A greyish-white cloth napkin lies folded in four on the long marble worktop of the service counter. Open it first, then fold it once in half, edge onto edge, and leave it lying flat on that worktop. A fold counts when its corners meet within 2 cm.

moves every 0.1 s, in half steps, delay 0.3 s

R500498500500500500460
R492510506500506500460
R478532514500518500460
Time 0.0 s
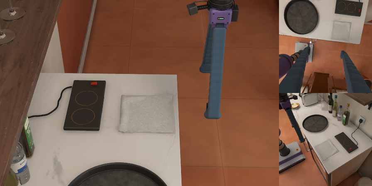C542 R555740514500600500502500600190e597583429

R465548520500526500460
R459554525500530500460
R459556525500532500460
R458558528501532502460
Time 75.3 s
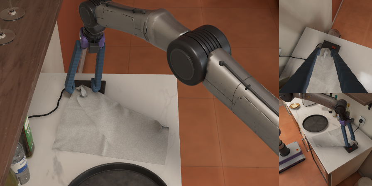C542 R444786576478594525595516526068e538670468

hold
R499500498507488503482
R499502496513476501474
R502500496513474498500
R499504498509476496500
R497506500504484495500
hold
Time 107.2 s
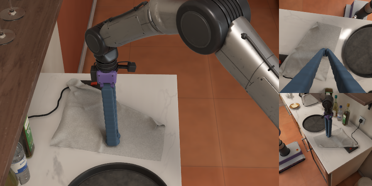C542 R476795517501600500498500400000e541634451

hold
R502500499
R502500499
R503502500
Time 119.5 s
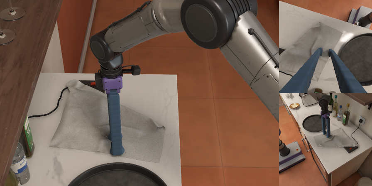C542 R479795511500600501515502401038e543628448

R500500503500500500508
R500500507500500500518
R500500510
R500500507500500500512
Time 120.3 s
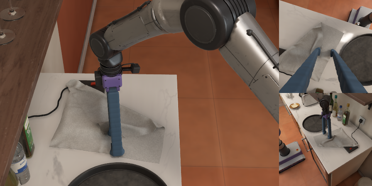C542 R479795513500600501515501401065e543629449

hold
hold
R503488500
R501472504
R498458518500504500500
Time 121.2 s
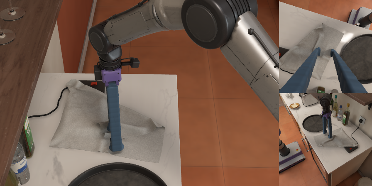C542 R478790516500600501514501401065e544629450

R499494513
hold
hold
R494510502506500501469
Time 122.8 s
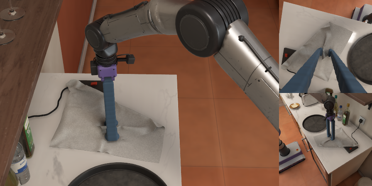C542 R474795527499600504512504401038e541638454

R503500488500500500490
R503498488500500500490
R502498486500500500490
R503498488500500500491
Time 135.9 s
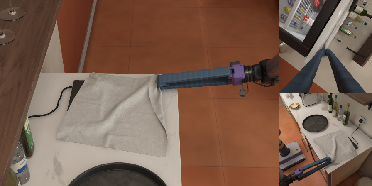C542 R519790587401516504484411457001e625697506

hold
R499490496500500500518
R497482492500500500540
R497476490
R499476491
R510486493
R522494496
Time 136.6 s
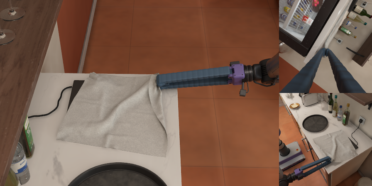C542 R519788586401515504484411457001e625694506

R533496498
R535494497
R522494499
hold
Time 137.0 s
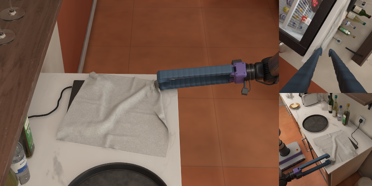C542 R521785585401516504484411457041e626690506

R500500500
hold
R502496499502500499500
R502490499510498493500
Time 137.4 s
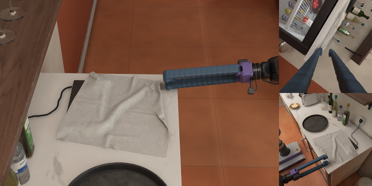C542 R526785584401516504484411457042e630690506

R502486499519498489500
R500482497526496484500
R500480497529494479500
R500478497530492476500
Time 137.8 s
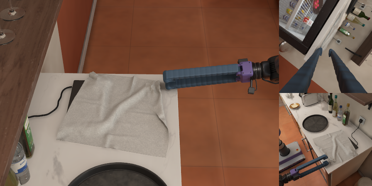C542 R526784584402517504483413454042e629688506

R500480497528490477500
R500482500528488477500
R500484500528488477500
R499484498525488477500
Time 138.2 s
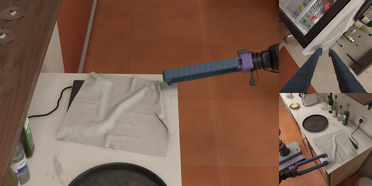C542 R526780584404529506474428436042e628672503

R499486498525488477500
R500488500526486479500
R499488498526486479522
R499492498525484477500
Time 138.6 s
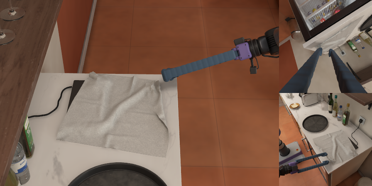C542 R526777584410543506470448420042e624659499

R497494500525484477500
R495496504525482477500
R494496502524482478500
R492496503522482476500
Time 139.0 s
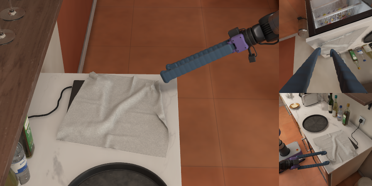C542 R526775584417555507473470408063e619648494

R488496504522482476500
R486496505521480478500
R486496505521478478500
R487496507521480478500
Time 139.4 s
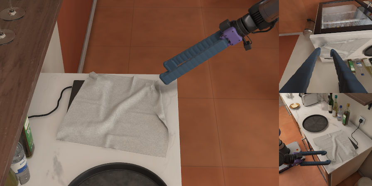C542 R524775584426567507483492402064e613641490

R486496505519480479500
R486496508518478477500
R486498508518476477500
R485496506516476478500
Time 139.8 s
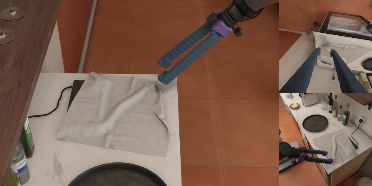C542 R521775585436577508500510400064e605637487

R486496505516476478500
R489498505515476477500
R488496504514474478500
R488498504514474478500
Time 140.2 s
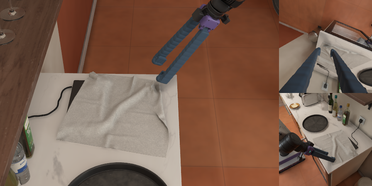C542 R518775587446584508518521404064e597636485

R491500504514474478500
R489498505512474479500
R491500504511474477500
R491504504508472477500
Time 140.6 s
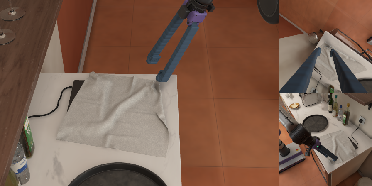C542 R515775588461592509543526414064e588638483

R490502503508472477500
R491504504508472477500
R492506503506472478500
R491506504506472478500
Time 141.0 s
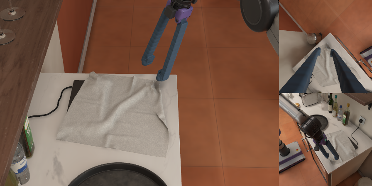C542 R513775589475596509564524427064e579644483

R492508506505472479500
R491508504504472478500
R494510505503470480500
R492512503502468486500
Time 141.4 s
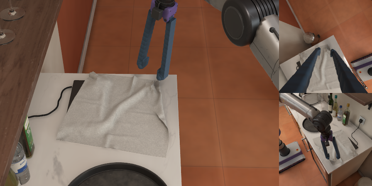C542 R511777590489599510582515444064e570654483

R494510502501466492500
R495512504499464496500
R494514505500464497500
R495512504500468497500
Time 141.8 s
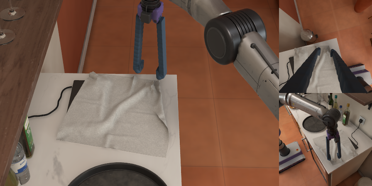C542 R509779591500599511594504465064e561669484

R496506501500474497500
R497506502499486498500
R500502500500496500500
hold
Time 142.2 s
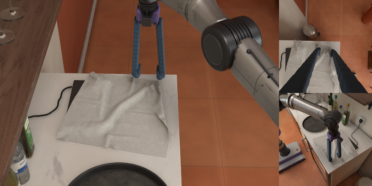C542 R507782591500599511599501489064e560674485

hold
R497506507502500499460
R493512510500500497460
R491510511500500497461e484606509
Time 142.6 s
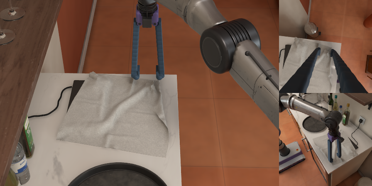C542 R507783591500599512600500498064e560675485

R496510508503500498500e487602507
R501502502e492566506
hold
hold
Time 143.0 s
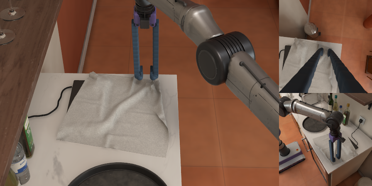C542 R505786593502599512600499498023e558688487

hold
R502498499500500500500
hold
hold
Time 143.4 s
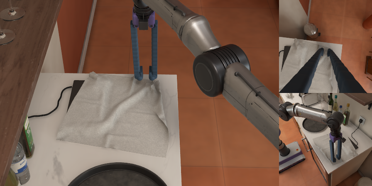C542 R505786594502599513600498498022e557696487

hold
hold
R503496500
hold
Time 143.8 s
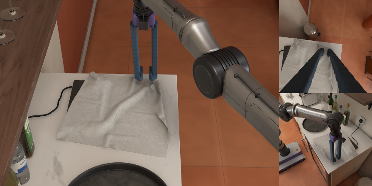C542 R505786593502599513600498498022e557698487

hold
hold
R504464499500500500508e503458498
R510436500500500500520e509416496
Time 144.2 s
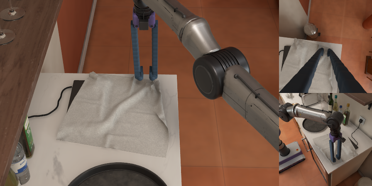C542 R505786594502599513600498498022e557699487

R514446499e514398492
R514482499500500503514
R513502501
R512496499
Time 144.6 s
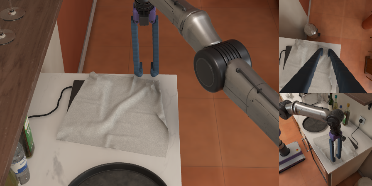C542 R506779594502599513600498498040e558690487

R508494501
R504496499
hold
hold
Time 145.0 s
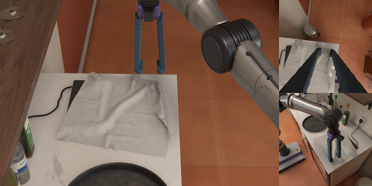C542 R509778593501599513600499498054e561674486

R477518506508500497468
R459542512514500495500
R467556509512500496500
R490552507
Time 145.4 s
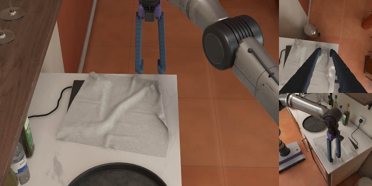C542 R509778593501599513600499498054e561672485

R504538502
R500528500
R497518500
R502514499
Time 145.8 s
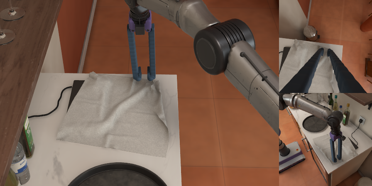C542 R503789595504598520600496498022e556674483

R503506500
R501500502
hold
R502500499
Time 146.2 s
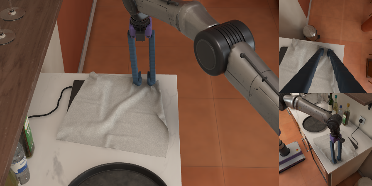C542 R503794595504598520600497498022e556675483

hold
hold
R504500499500500500508
R510500500500500500520
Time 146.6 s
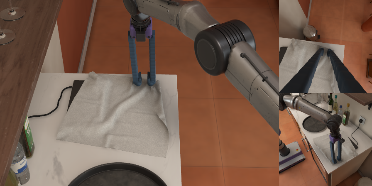C542 R503794595503598520600497498022e556674483

R514500499
R514500499500500500513
R516500498
R513500498500500500500
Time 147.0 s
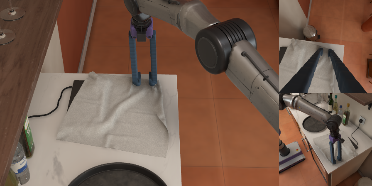C542 R504794595503598520600497498040e556673483

R509500499
hold
R504500499500500500500
hold
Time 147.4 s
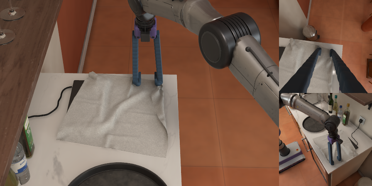C542 R507794595502598520600498498054e558669483

hold
hold
R508500501500500500514
R516500501500500500529
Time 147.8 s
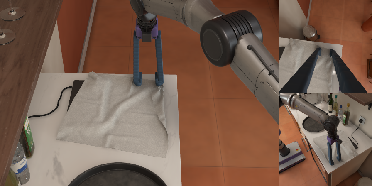C542 R508794595502598520600498498054e559667483

R517500500
R516500498500500500514
R517500500
R517500500500500500515
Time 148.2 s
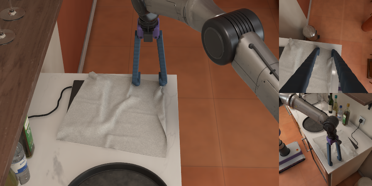C542 R509795595502598520600499498082e560666483

R516502498
R516500498500500500513
R516502498
R514500499
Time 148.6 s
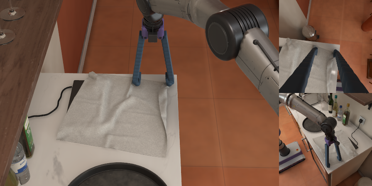C542 R513795595501598520600499498109e562663483

R510500500
hold
hold
hold
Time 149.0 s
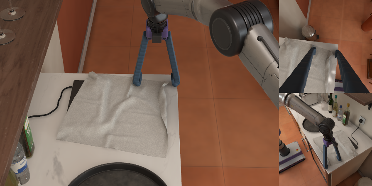C542 R516795595501598520600500498122e564660483

R502484499
R502468499499500498460
R501456494496500498460
R501458487492500499460
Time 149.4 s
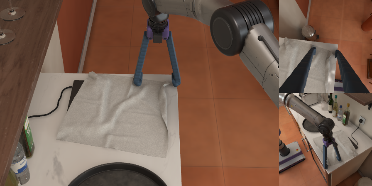C542 R516795595501598520600500498122e564659483

R500468473489500498460
R501478460487500499460
R499488454487500499462
R498496452487500499500
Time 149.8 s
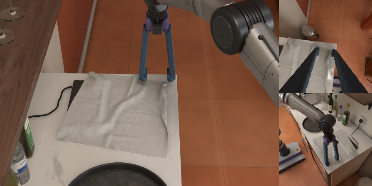C542 R516787593501599516600499498073e565659483

R498506452487500499500
R498512457487500499500
R499520468488500501500
R499524481490500500500
